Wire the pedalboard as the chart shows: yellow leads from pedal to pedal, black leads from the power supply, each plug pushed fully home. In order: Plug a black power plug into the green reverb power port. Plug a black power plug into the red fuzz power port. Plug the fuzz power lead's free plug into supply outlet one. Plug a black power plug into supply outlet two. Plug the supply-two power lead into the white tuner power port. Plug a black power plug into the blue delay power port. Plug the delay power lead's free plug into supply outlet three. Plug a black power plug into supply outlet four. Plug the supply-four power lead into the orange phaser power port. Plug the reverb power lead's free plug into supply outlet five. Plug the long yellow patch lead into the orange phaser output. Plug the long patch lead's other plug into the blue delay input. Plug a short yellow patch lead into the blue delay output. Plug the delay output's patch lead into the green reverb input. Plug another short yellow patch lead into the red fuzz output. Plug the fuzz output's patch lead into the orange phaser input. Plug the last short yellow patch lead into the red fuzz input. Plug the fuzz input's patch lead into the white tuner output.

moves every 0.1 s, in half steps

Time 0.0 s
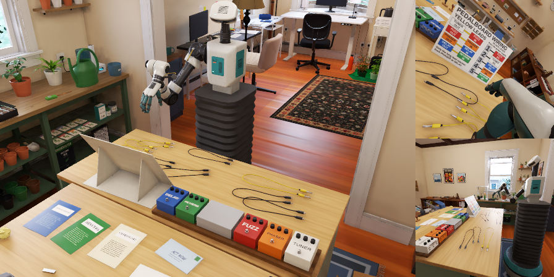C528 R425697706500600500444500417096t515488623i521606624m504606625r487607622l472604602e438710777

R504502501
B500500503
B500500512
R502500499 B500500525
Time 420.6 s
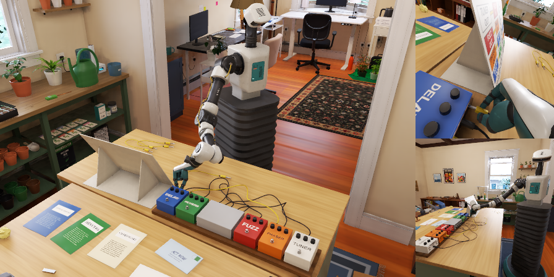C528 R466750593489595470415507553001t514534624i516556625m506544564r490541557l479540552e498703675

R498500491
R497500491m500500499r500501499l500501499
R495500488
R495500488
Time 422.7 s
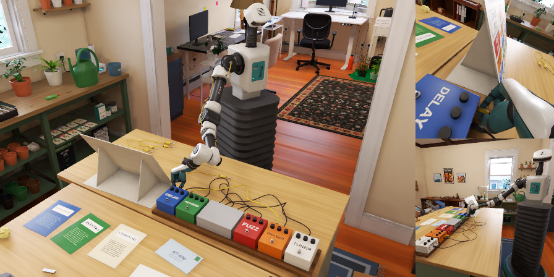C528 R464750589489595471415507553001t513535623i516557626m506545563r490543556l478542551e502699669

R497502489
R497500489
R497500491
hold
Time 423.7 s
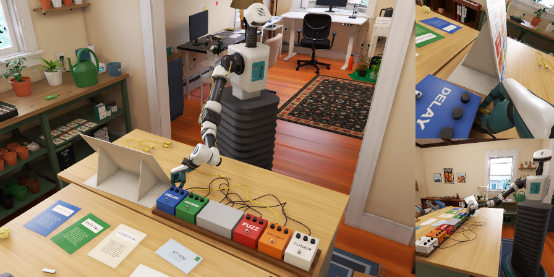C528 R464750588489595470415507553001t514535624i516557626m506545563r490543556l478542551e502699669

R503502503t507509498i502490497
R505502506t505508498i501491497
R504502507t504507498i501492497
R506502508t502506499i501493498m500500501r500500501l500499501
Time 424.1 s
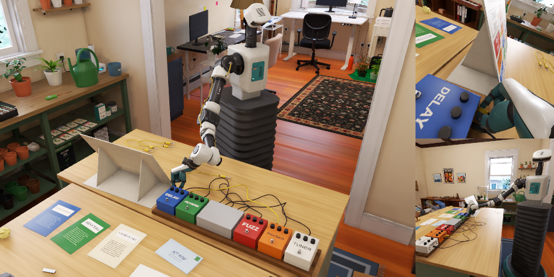C528 R464750589489595470415507552003t516534624i516557626m506545563r490543556l478542551e501701671

R505502510t501505499i500494498m500500502r500499502l500499502
R507502511m500499503
R505502510t499505498i501494498m500499503r500499502l501499502
R505500510i501495499r500500502
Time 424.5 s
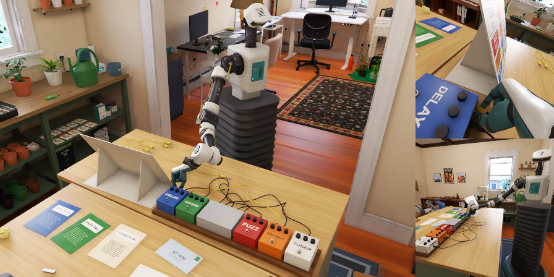C528 R465750590489595470415507552003t518533625i516558626m506544566r490542558l478541553e500702672

Rt497504499m500500502r500500502l501500502
Rm500500502
R503502505l500500501
Rr500499501
hold
Rt499502499i500497499
Rt500500499i500500501r500501499
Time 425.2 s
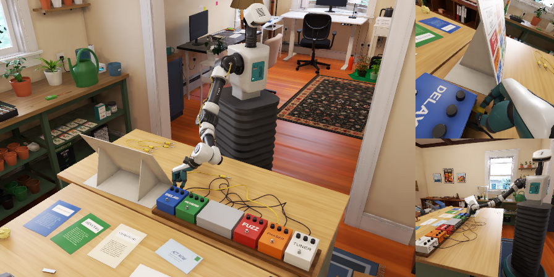C528 R465750591489595470415507553003t517533625i516558626m506544568r490541561l479540555e500702673

Rt500498500i500502500
Rt500496500i500504499
Rt499494500i499509499m500500501r500500501l500500501
Rt499497500m500500504r500498503l500499502
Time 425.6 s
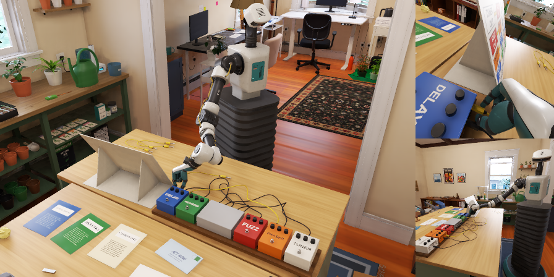C528 R466750591489595470415507553008t517529624i516561627m506544568r490542560l479540555e500702673

Rt499500500i499504499m500499504l501499503
Rt499502500i500498499r500498503
R501496502t499502500m500500502r500500502l500500502
R504490507t499501500m500501502r500500502l500500502
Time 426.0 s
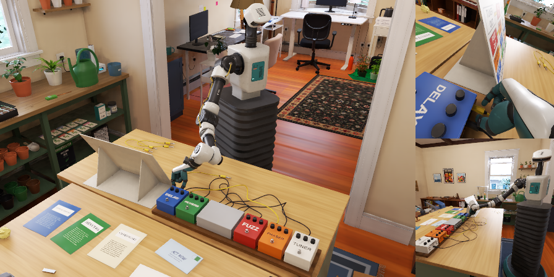C528 R466750591489595470415507553010t516529624i515565626m506543572r490540564l479539558e500702673

R510480516500496500500
R518470524500492500500r500500502
R527468529500486500500
R536470527498478499500
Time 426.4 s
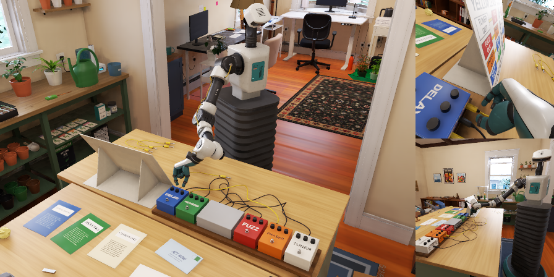C528 R469745594490595469413507548009t515530624i515564626m506544574r490540566l479539559e494704678

R543478523498472499500
R546484520498466499500
R549488519499464502500
R547490516499462502500
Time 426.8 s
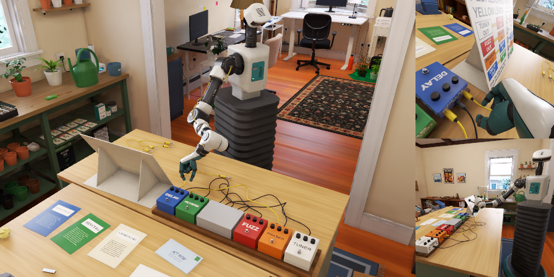C528 R477741598497594467404507528009t515530624i515564626m506544574r490540566l479539559e488707686

R549490517498462501500
R547488518498462499500
R548490521498464499500
R546494520498464499500
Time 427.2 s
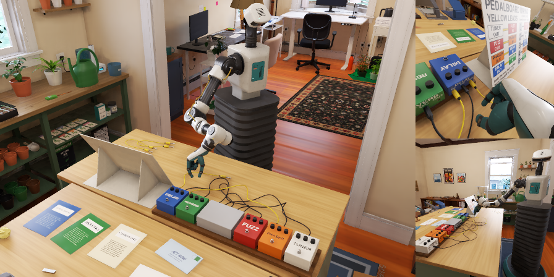C528 R487739602505594466400506503009t515530624i515564626m506544574r490540566l479539559e483708692

R542500521498462501500
R537504524498462501500
R532510526498462501500
R531514530498464499500
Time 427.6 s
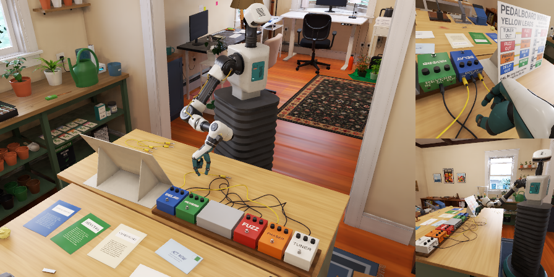C528 R494739606513593467403505478009t515530624i515564626m506544574r490540566l479539559e477707700

R528514531498464499500
R529514530498462499500
R529514530498462501500
R531514528498462501500
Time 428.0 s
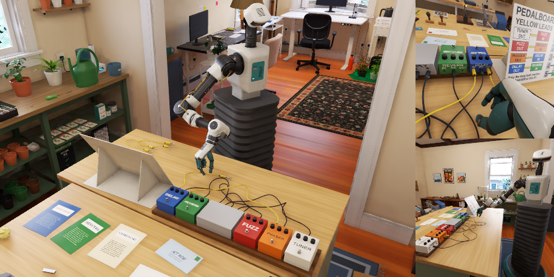C528 R500742613520593470411505454009t515530624i515564626m506544574r490540566l479539559e467702706

R531514528498462499500
R531514528498462499500
R531516528500464500500
R531516528498464501500
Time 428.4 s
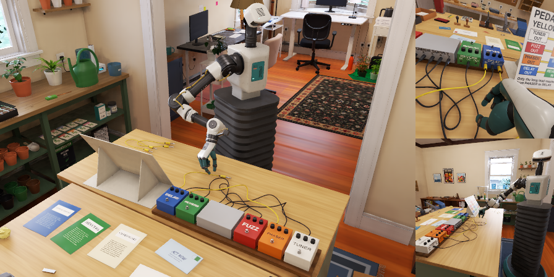C528 R505743618527593474424504435009t515530624i515564626m506544574r490540566l479539559e459694710

R532514526498462501500
R531514528498462501500
R534516527498462499500
R534518527498464499500
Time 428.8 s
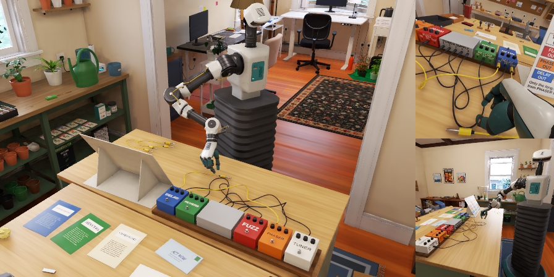C528 R511746625532593481445502416009t515530624i515564626m506544574r490540566l479539559e453684710

R532518524500466500500
R531516522499468502500
R526514518499474502500
R519512512498482499500
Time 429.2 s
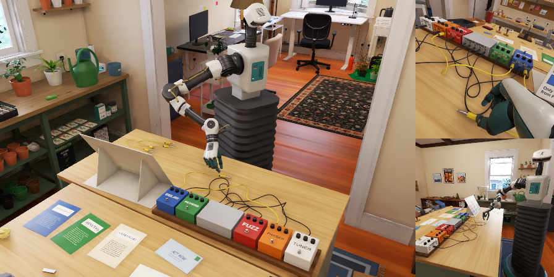C528 R515748630535593487464501407009t515530624i515564626m506544574r490540566l479539559e451679710

R513510506500490500500
R508508500500496500500
hold
hold
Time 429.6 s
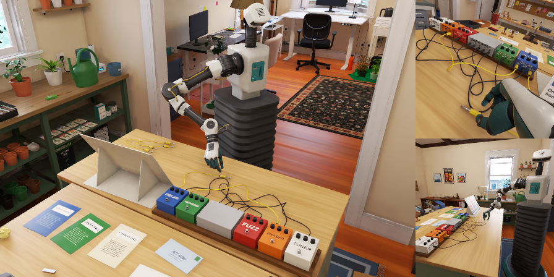C528 R516749631536593489468501405009t515530624i515564626m506544574r490540566l479539559e450678710

hold
hold
R507506498t500498500i500502500
R507508496
R507514496500502500500
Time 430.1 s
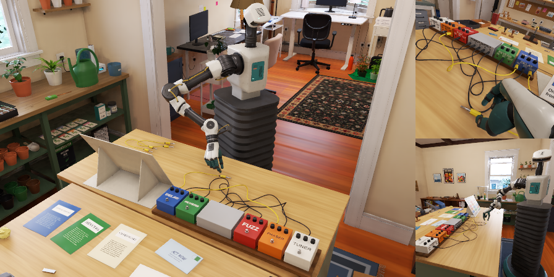C528 R516749631536593489468501405011t515528624i516565626m506544574r490540566l479539559e451679711

R507518496
R507522496500502500500
R508522494499502502500
R508524494
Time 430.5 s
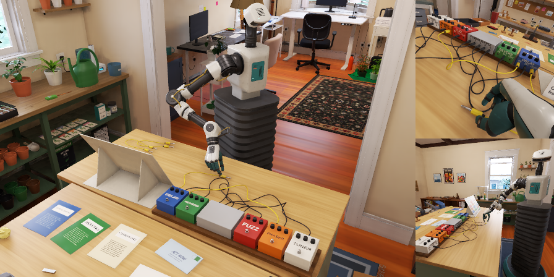C528 R517753630536593488467501406012t515528624i516566626m506544574r490540566l479539559e456691718

R507524496500502500500
R506522495500502500500
R507522498
R507520498
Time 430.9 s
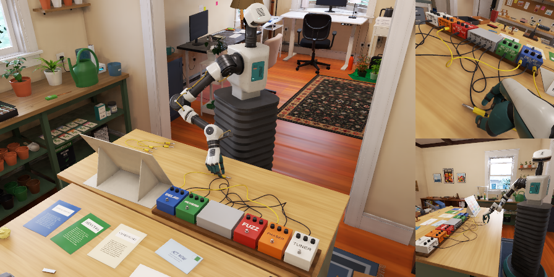C528 R518757629536593488466501406012t515528624i516566626m506544574r490540566l479539559e461699722

R507518498
R505514497
R504510499
hold
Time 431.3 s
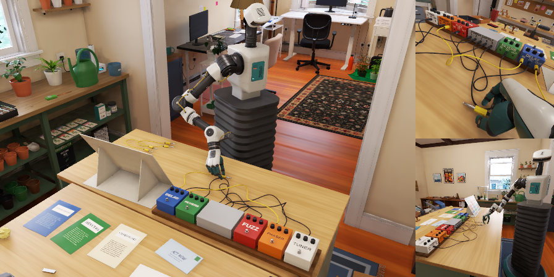C528 R518758629536593488466501406012t515528624i516566625m506544574r490540566l479539559e464703724

R502506499
hold
Ri499500500
hold
Rt500505500i500495500
hold
Ri501494500
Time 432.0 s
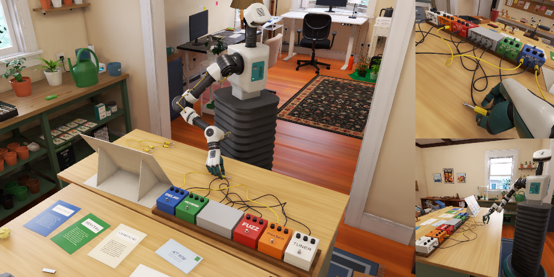C528 R518758629535593488466500406007t515531624i515563626m506544574r490540566l479539559e464703724

Rt500504500i501494500
R504506501t499504500i500494500
Rt499504500i500494500
Rt499502499i500496499
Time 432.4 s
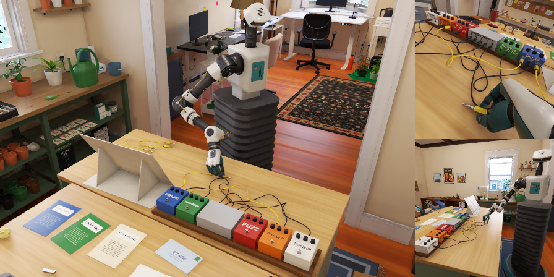C528 R518758629536593488466500406003t515533625i516559627m506544574r490540566l479539559e464703724

Rt500507498i501491497m500500499r500500499l500500499
R502504501t501513496i503485495m500500497r500500497l500500498
R502498501t501519494i503481493l501500497
R504492499m500500497r500500497
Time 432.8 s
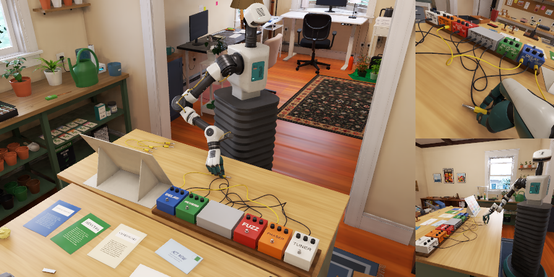C528 R518758629535593488466501406002t515534625i516556626m506544571r490540564l479539557e464702724

R504486499t501513496i502487495m500500497r500500497l501500497
R504482499t501509498i502491497m500500497r500500497
R502482499m500500497r500500497l500500498
R504482499m500500497r500500497l500500498
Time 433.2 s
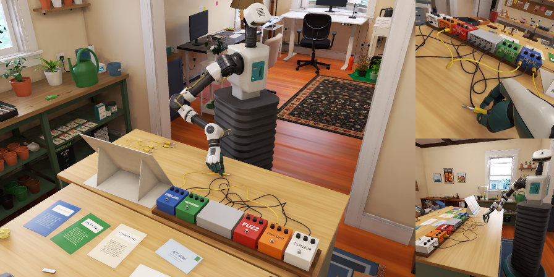C528 R518754629535593488466501406002t514533625i517557626m506544568r491540560l479539554e461699721

R504486499m500500497l500501498
R504488501
R504492499m500500498r499501499l500501499
R504496499
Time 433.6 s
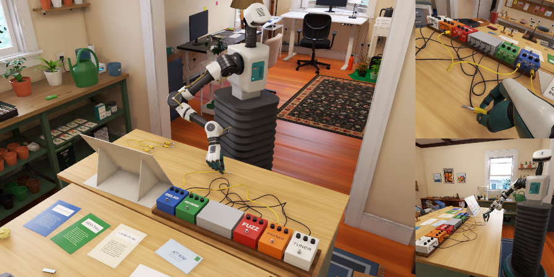C528 R518751629535593488466501406002t514533625i517557626m506544565r490540558l479540552e458694719

hold
Ri501491497r500502499l500501500
hold
hold
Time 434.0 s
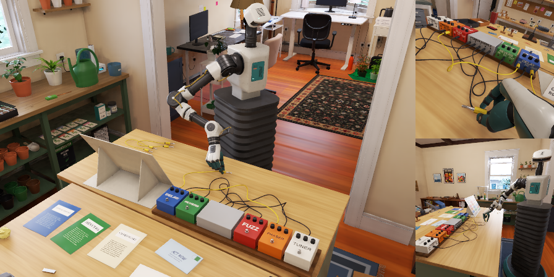C528 R518751629536593488466501406002t514533625i516557626m506544565r490542557l479541552e457694719

hold
hold
R505506497
hold
R505506497
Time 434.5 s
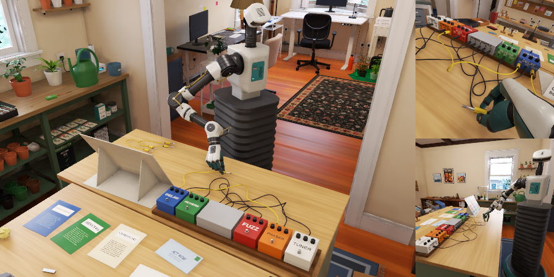C528 R518752629536593488466501406002t514533625i516557626m506544565r490542557l479541552e458695719

hold
hold
hold
R503500497500504500500
R502498492500508500500
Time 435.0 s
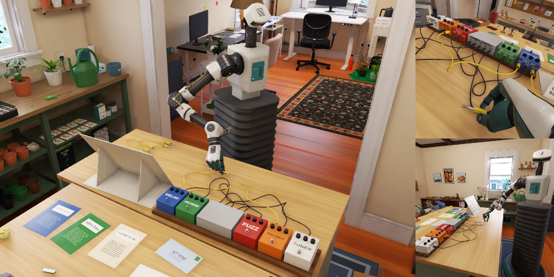C528 R518752629535593488466501406002t514533625i516557626m506544565r490542557l479541552e458695719

R502492488500516500500
R501488484500522500500
R498482479500528500500
R495480475500532500500
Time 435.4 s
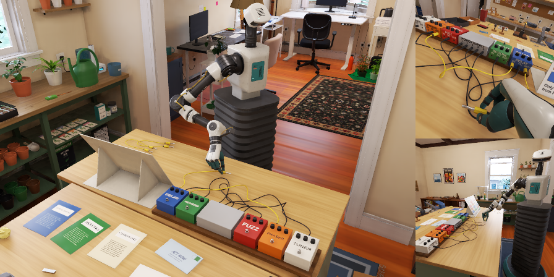C528 R518749626534593484455501411002t514533625i516557626m506544565r490542557l479541552e462700719

R492480477501534498500
R490484478501534498500
R484488478500534500500
R477492479500534500500
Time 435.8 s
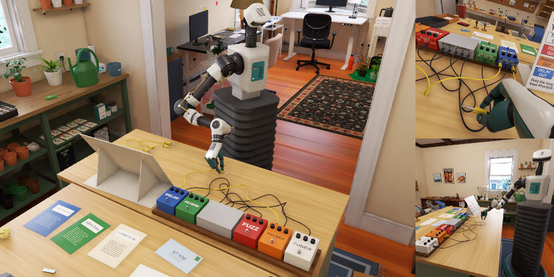C528 R515745621531592477436502423002t514533625i516557626m506544565r490542557l479541552e468706716

R473494479498534499500t502510497
R473496479498534499500
R474496482500534500500
R473496479500534500500
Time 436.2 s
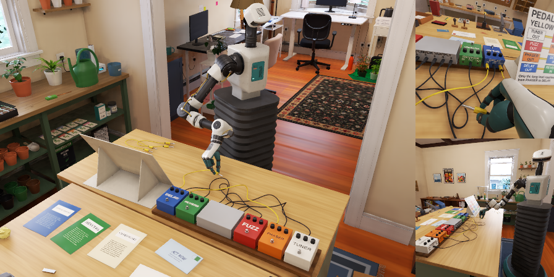C528 R509744617525592470420502440002t515533625i516557626m506544565r490542557l479541552e473709713

R473496479500534500500
R473498479500534500500
R472496481501536498500
R472494481501534498500
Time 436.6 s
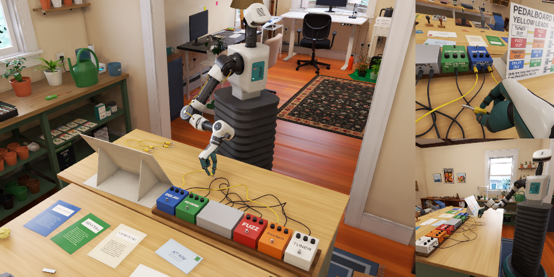C528 R503743612517592464407503462002t515533625i516557626m506544565r490542557l479541552e478711708

R474496482500532500500
R477496485500528500500
R486498490500520500500
R492498493500512500500
